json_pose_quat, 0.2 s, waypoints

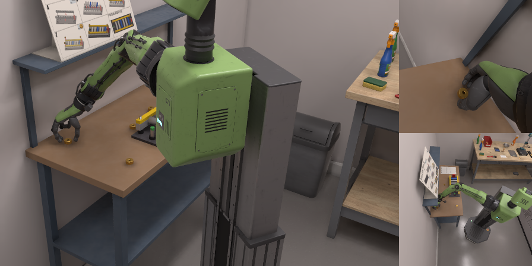R 220 -702 20, -1 3 -100, 90 -43 -2, 40, tips 15 19 124, 23 74 125, 6 74 125, -10 41 66. Base. Camera 522 933 964, -40 -77 -49, -90 43 5
{"arm": {"position": [0.220, -0.702, 0.020], "rotation": [0.015, -0.846, -0.532, -0.002], "gripper": 0.040, "thumb": [0.015, 0.019, 0.124], "index": [0.023, 0.074, 0.125], "middle": [0.006, 0.074, 0.125], "ring": [-0.010, 0.041, 0.066]}, "base": [0.000, 0.000, 0.000]}

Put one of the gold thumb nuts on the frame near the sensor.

{"arm": {"position": [0.221, -0.702, 0.012], "rotation": [0.003, -0.851, -0.525, 0.001], "index": [0.023, 0.075, 0.125], "middle": [0.006, 0.075, 0.125]}}
